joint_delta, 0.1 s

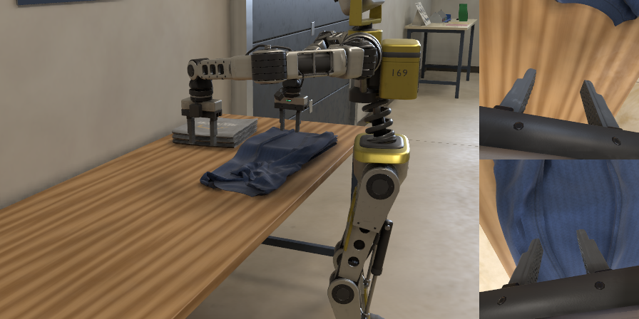R joints 79 65 -103 135 -111 77 -7, 298 -226 921, 3 -1 -100, 98 -18 3, 46. L joints 93 48 -100 89 -88 83 -62, 491 256 993, 0 0 -100, -97 23 0, 60. Torso joints 478. Base. Camera 3 1942 1457, 21 -93 -29, -98 -22 -1

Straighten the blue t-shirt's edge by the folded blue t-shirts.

R473513486524458490535500 B500500500
